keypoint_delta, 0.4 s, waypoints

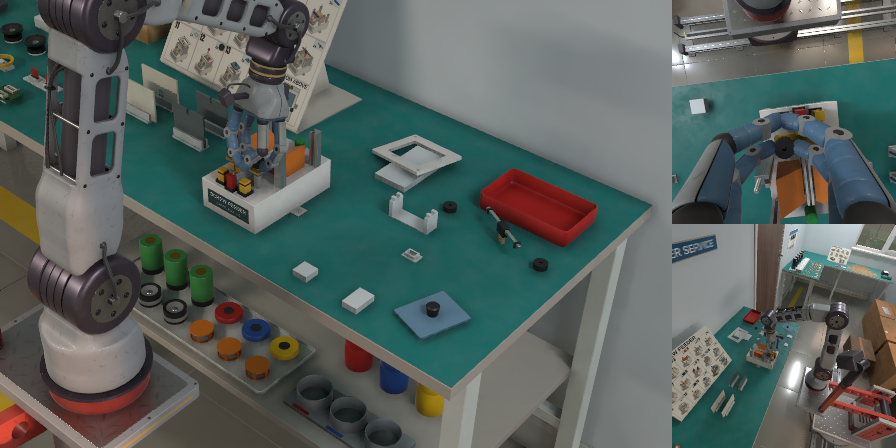R -124 980 1498, -19 97 -17, -69 0 73, 0, tips 18 -7 143, 18 3 142, -18 17 145, -18 -17 145. Base. Camera 1100, 1 59 80, 100 -2 0

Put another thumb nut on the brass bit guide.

R502501496485500512495500518t500514493i500482490m500471485r500529485 B500500500
